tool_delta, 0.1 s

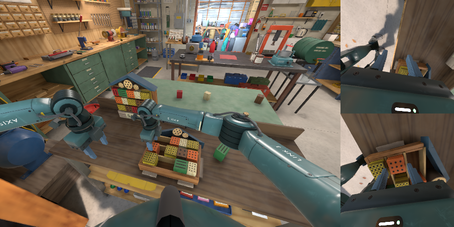R -84 482 353, 0 100 0, 27 0 96, 53. L -271 392 263, 0 100 1, 26 -1 96, 52. Base. Head 0 40. Camera 582, 0 64 77, 100 0 0

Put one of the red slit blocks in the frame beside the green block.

R477500470500500500500 L500500500500500500500 B500500500
